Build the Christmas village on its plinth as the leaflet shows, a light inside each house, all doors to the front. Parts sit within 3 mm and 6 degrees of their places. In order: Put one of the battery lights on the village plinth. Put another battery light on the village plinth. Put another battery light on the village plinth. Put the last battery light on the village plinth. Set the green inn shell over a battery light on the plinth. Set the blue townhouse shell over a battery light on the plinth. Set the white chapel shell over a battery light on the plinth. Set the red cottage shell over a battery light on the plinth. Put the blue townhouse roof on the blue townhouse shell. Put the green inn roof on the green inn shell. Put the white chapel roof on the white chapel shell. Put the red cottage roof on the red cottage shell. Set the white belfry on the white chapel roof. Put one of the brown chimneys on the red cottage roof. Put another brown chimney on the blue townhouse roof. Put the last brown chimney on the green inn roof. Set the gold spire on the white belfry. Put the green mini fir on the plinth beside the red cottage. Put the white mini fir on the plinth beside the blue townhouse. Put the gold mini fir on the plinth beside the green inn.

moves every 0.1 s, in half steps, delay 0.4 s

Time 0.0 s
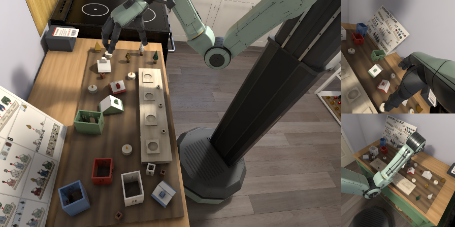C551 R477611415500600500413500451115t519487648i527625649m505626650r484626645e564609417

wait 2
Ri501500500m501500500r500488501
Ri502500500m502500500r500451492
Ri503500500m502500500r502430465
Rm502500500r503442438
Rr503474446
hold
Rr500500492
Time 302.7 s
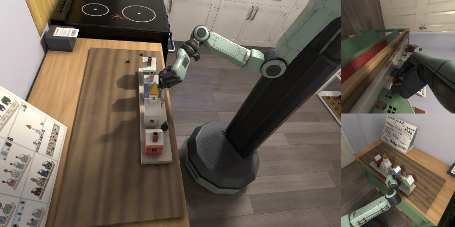C551 R511653416423563495511505401022t520527648i520583650m508554577r487550570e631620426

Rm499500503
Rm500500502
R504500501m500500502
R506498501
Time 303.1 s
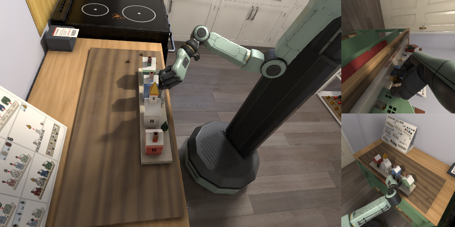C551 R511653416423563495511505401026t520525648i520587650m508553586r487549578e631620426

R510496500
R514494501
R518492500
R524488501
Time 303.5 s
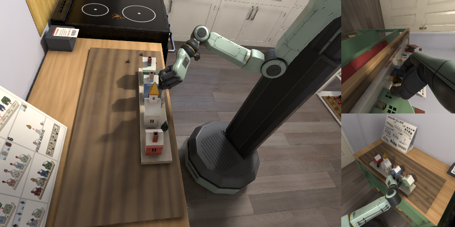C551 R512653416423563495511505401025t520526648i520587650m508553589r487549579e632620426

R530486503
R534484504
R532484505
R528488504
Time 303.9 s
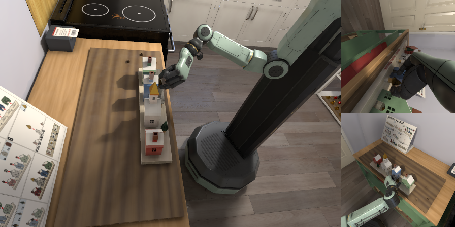C551 R516651417423563495511505401025t520526648i520587650m508553589r487549579e635620425

R522490503
R518492502
R512494503
R506496501
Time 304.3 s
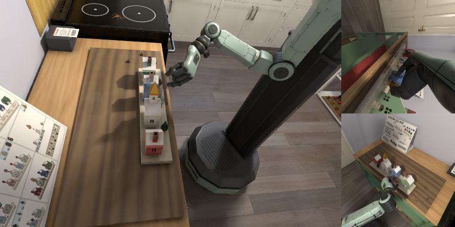C551 R523648418423563495511505401025t520526648i520587650m508553589r487549579e641620423

R504498501
hold
hold
R500498502t500499500i500501500
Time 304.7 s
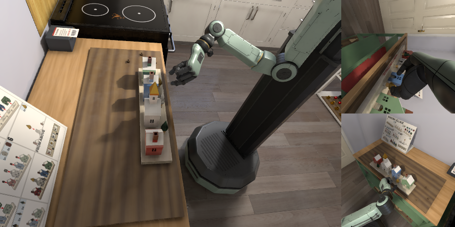C551 R526646418423563495511505401025t520526648i520587650m508553589r487549579e643620422

R501496504500502498500t500495500i500504500
R504494507500504498500t500492500i500507500
R506492512500506498500t500490500i500510499
R508490518499508498500t500489500i500511499
R509486523499510498500t500489500i500511500
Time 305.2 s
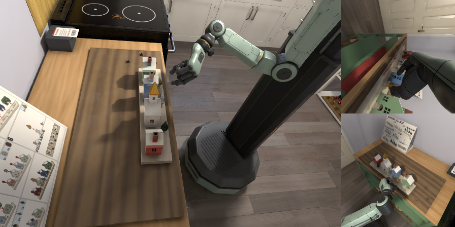C551 R527646419423564495510505401028t520524648i520589650m508553590r487549579e643620422

R511484525499512498500t500489500i500510500
R514484528497512497500t500489500i500510500
R515482532497514497500t500489500i500510500
R514480536499516496500t500489500i500510500
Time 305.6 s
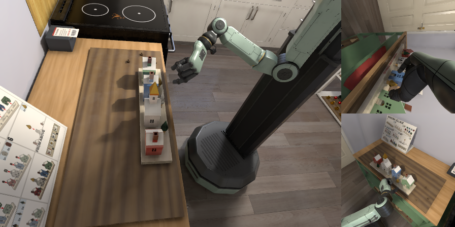C551 R528644422424565499505504400047t520511649i520602650m508553590r487549579e644620422

R514478536499516496500t500489500i500510500
R515480534497514495500t500490499i500509499
R515482532497514495500
R513482532499514498500
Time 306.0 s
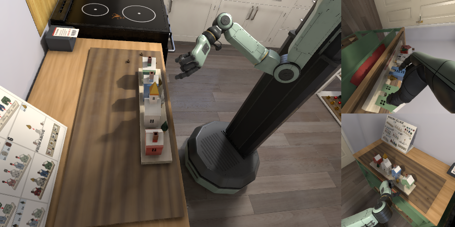C551 R532640430426567506494502400069t520497649i520616650m508553590r487549579e646620421

R512486527499512498500
R509488525499510498500
R506490520500508498500
R505492513500506498500
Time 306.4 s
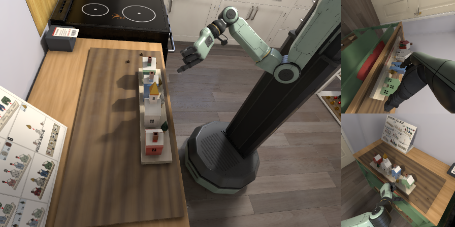C551 R535635438429569512483500401082t520487647i520623649m508553590r487549579e647620420

R504494509500504498500
R503496507
R501498502
hold
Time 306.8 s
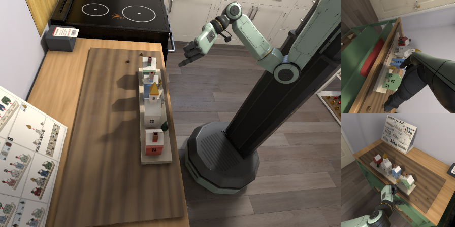C551 R537633442431570516477500403082t520487647i520623649m508553590r487549579e647620420

hold
hold
hold
hold
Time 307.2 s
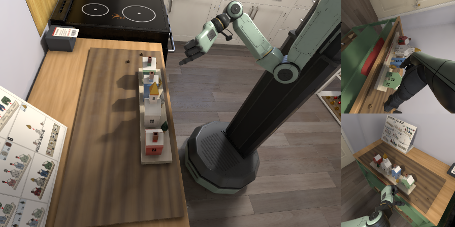C551 R537633443431571516477500403082t520487647i520623649m508553590r487549579e646620420

hold
hold
hold
hold
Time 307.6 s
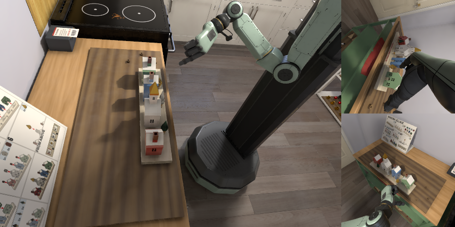C551 R537633443431571516477500403082t520487647i520623649m508553590r487549579e646620420

hold
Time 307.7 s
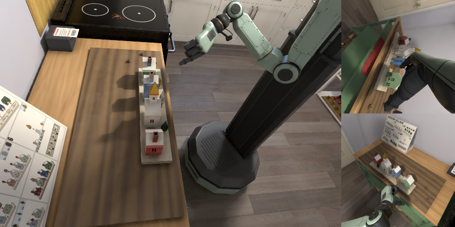C551 R537633443431571516477500403082t520487647i520623649m508553590r487549579e646620420

hold
hold
hold
hold
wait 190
done
